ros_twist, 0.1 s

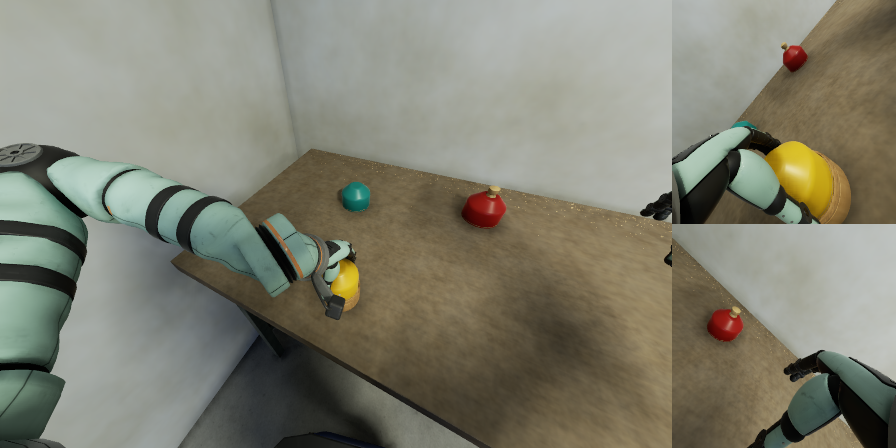R 478 -355 200, 0 1 -100, 93 -38 0, 81, tips 13 -10 103, 18 89 104, 3 89 105. L 420 79 65, 2 0 -100, -94 35 -2, 78, tips 12 6 104, 18 -85 105, 4 -83 105. Base. Head 12 32. Camera 192 18 435, 69 18 -70, 20 -98 -5

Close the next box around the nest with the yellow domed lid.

right_twist: {linear: {x: 0.000, y: 0.000, z: 0.000}, angular: {x: 0.00, y: 0.00, z: 0.00}}
right_gripper: {position: 0.081}
right_thumb: {thumb_x: 0.000, thumb_y: 0.000, thumb_z: 0.000}
right_index: {index_x: 0.000, index_y: 0.000, index_z: 0.000}
right_middle: {middle_x: 0.000, middle_y: 0.000, middle_z: 0.000}
left_twist: {linear: {x: 0.000, y: 0.000, z: 0.000}, angular: {x: 0.00, y: 0.00, z: 0.00}}
left_gripper: {position: 0.081}
left_thumb: {thumb_x: 0.000, thumb_y: 0.045, thumb_z: -0.023}
left_index: {index_x: 0.000, index_y: -0.024, index_z: -0.010}
left_middle: {middle_x: 0.000, middle_y: 0.000, middle_z: 0.000}
cmd_vel: {linear: {x: 0.000, y: 0.000}, angular: {z: 0.00}}
head: {pan: 0.00, tilt: 0.00}
